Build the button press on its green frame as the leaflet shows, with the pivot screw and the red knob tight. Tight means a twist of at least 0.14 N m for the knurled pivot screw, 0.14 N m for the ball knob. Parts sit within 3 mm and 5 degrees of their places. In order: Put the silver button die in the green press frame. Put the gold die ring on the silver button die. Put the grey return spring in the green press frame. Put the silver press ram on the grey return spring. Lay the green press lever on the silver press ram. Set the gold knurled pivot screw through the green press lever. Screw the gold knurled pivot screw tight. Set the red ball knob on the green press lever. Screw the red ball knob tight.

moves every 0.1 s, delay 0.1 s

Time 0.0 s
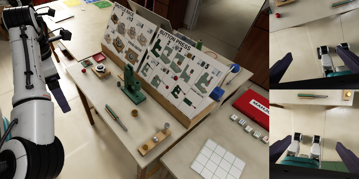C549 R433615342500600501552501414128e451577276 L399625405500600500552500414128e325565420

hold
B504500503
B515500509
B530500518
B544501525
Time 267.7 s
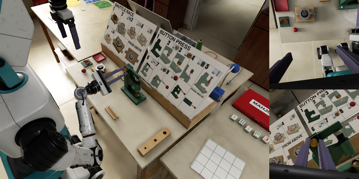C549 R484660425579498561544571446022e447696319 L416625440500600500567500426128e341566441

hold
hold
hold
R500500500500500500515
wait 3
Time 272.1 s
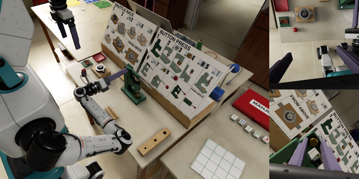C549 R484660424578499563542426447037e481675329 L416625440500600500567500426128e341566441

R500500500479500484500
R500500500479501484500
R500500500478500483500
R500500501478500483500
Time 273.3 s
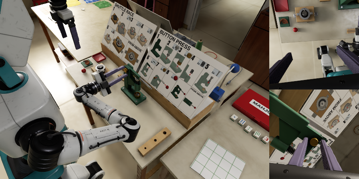C549 R484660425578500562468414540037e490660335 L416625440500600500567500426128e341566441

R499500500478500484500
R500500500479500484500
R500500500487500490500
R500500501496500497500
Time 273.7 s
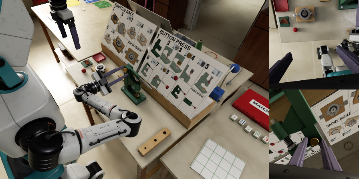C549 R484659425579501562451440563037e492654338 L416625440500600500567500426128e341566441

hold
R500500500500500500500
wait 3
R499500501500500500496
hold
hold
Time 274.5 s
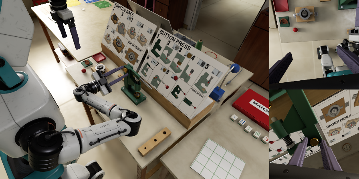C549 R484659425579501562450442564037e492654339 L416625440500600500567500426128e341566441

R501500499
hold
R500500500500500500496
hold
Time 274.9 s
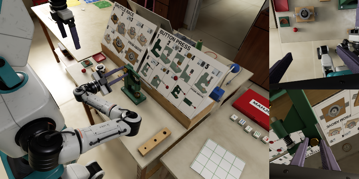C549 R484659425579501562450442564033e492654339 L416625440500600500567500426128e341566441

R500500500500500500496
hold
R500500500500500500496
hold
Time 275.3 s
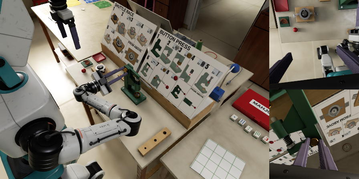C549 R484659425579501562450442564025e492654339 L416625440500600500567500426128e341566441

R500500500500500500496
hold
R500500500500500500496
hold
R501500501500500500506
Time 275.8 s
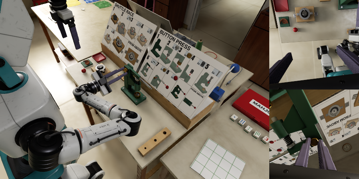C549 R484659425579501562450442564018e492654339 L416625440500600500567500426128e341566441

R501500501500500500506
R501500501500500500506
R500500500500500500506
R500500500500500500506
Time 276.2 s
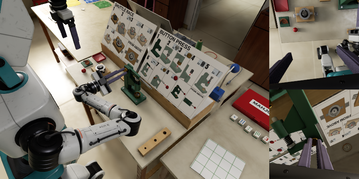C549 R484660425579501562451442564010e491654339 L416625440500600500567500426128e341566441

R500500500500500500506
R500500500500500500506
R500500500500500500506
R500500500500500500531
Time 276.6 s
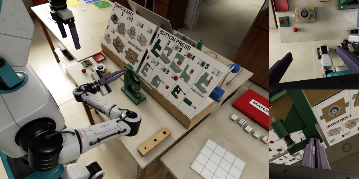C549 R484660425579501562451442564002e491654339 L416625440500600500567500426128e341566441

hold
hold
hold
hold
hold
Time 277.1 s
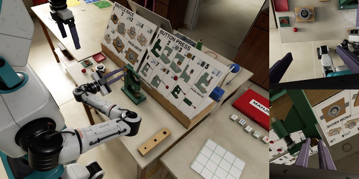C549 R484660425579501562451442564032e491654339 L416625440500600500567500426128e341566441

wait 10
R501500501
hold
R501500501
R501500501
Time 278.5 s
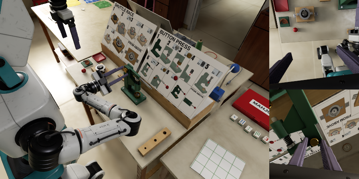C549 R484660425579501562451442564036e491654339 L416625440500600500567500426128e341566441

hold
R501500500
hold
hold
hold
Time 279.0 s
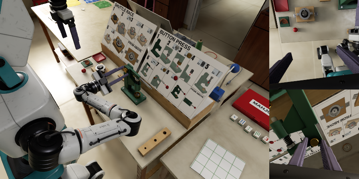C549 R484660425579501562451442564036e492654339 L416625440500600500567500426128e341566441

R500500500500500500496
hold
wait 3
R500500500500500500496
hold
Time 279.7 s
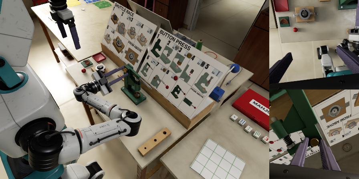C549 R484660425579501561451442564028e492654339 L416625440500600500567500426128e341566441

R500500500500500500496
hold
R500500500500500500496
hold
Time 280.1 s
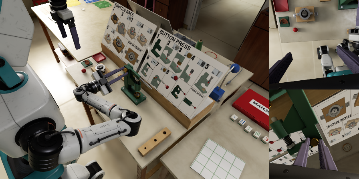C549 R484659425579501562450442564023e492654339 L416625440500600500567500426128e341566441

R500500500500500500496
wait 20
R500500500507500505500
R500500500519500515500
R500500500527500522500
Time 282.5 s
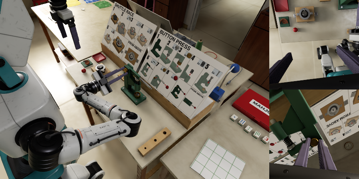C549 R484659425579501562454434559022e491655338 L416625440500600500567500426128e341566441

R500500500530500523500
R500500500531500523500
R501500500531500523500
R501499500530500523500
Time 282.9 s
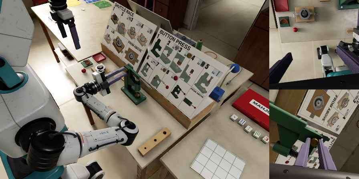C549 R484660425578501562484403521022e488664334 L416625440500600500567500426128e341566441

R501499500530500523506
R500499500530500523500
R500499500530500523500
R500499500530500523500
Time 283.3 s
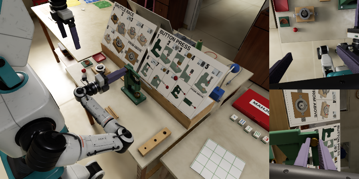C549 R484660425578500563520405476022e483673329 L416625440500600500567500426128e341566441

R501499500530500523500
R500499500530500523500
R500499500531500523500
R500500500531500523500
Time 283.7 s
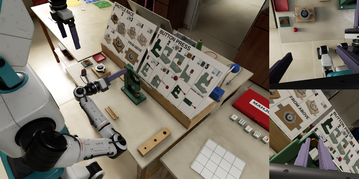C549 R484660425578500563549438439022e475681326 L416625440500600500567500426128e341566441

R501500500530500523500
R500501500530499523500
R500501500530499523500
R500500500530500523500
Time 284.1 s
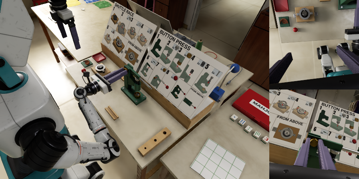C549 R484660425578498563562491422022e468687323 L416625440500600500567500426128e341566441

R500500500530500524500
R500501501530500524496
R499501501530499523500
R500500500493500495500
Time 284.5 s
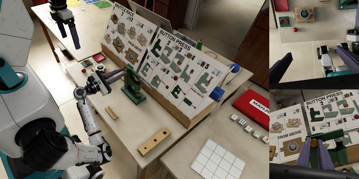C549 R484660424579499562555548431017e459692321 L416625440500600500567500426128e341566441

R501499500480500485496
hold
R500500500500500500497
hold
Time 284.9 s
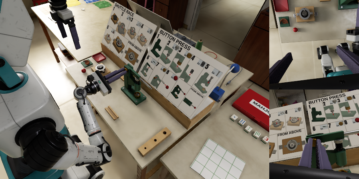C549 R484660424578499562558534426005e459692321 L416625440500600500567500426128e341566441

R501501500500500500532
hold
hold
hold
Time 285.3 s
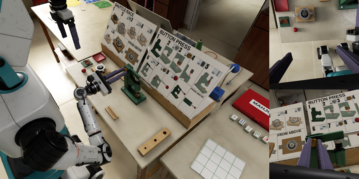C549 R484660424578499562559535427025e459692321 L416625440500600500567500426128e341566441

R500500500
hold
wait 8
R500500500497500498500
R500500500489500491500
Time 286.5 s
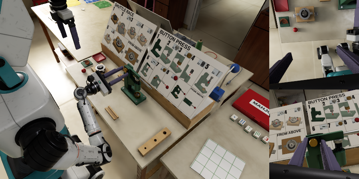C549 R484660424578499562559534427036e459692321 L416625440500600500567500426128e341566441

R500500500480500485500
R500500501476501482500
R499500501476501481500
R499500501476500482500
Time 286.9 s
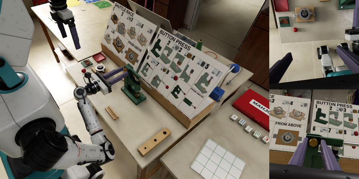C549 R484660424579499562562497421036e462690322 L416625440500600500567500426128e341566441

R500500500476500482500
R500500500476500481500
R500501500476500481500
R500501500479500484500
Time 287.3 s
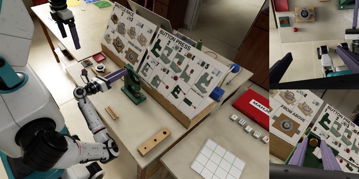C549 R484660424578499562554452431036e466688323 L416625440500600500567500426128e341566441

R501500500488500491500
R500499500496500497500
hold
hold
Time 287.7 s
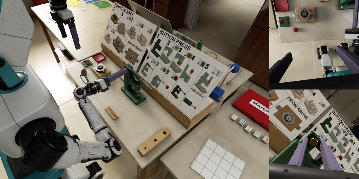C549 R484660424578500562547436440036e469686324 L416625440500600500567500426128e341566441

hold
hold
hold
R500500500500500500464
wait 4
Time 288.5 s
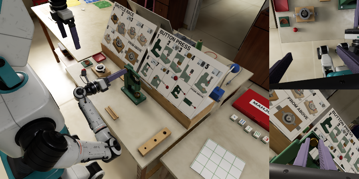C549 R484660424578500562548436440013e469686324 L416625440500600500567500426128e341566441

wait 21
R500500500500500500537
hold
hold
hold
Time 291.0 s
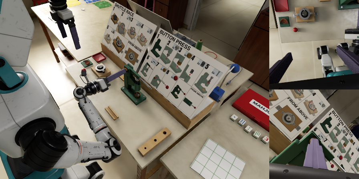C549 R484660424578500562548436440000e469686324 L416625440500600500567500426128e341566441

hold
hold
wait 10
R501500501
hold
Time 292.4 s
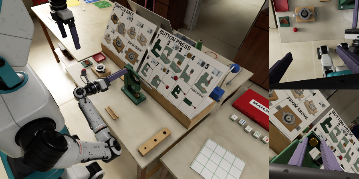C549 R484660424578500562548436440037e469686324 L416625440500600500567500426128e341566441

R501500501
hold
R501500501
hold
